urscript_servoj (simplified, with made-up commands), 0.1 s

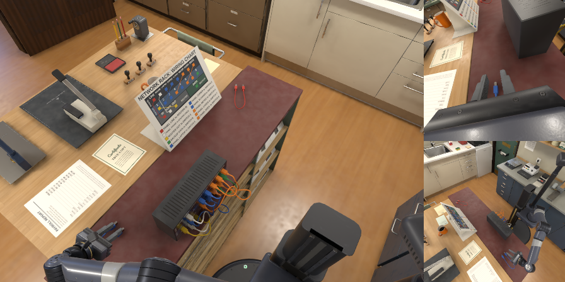R joints 65 67 41 129 -96 117, 147 -588 981, -82 -6 -56, -7 100 -1, 29. Torso joints 512. Base. Camera 228 -116 2005, -47 -33 -82, -57 82 0
servoj([1.1302, 1.1635, 0.7171, 2.2524, -1.6801, 2.0423])
rq_move(188)
set_torso([0.512])
set_base([0.000, 0.000, 0.0000])

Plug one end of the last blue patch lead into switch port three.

servoj([1.1442, 1.2491, 0.6225, 2.2437, -1.6918, 2.0452])
